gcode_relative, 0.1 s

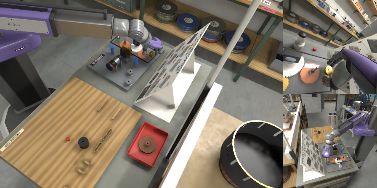R 460 662 60, 1 -2 -100, 13 99 -1, 39, tips 15 20 122, 24 75 123, 6 75 123, -9 31 79, -18 32 70. Base. Camera 1034 111 842, -42 37 -83, 59 80 6

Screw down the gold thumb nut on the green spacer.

G91 G1 X-0.2 Y0.4 Z0.0 A0.3 B0.0 C10.9 S29.1
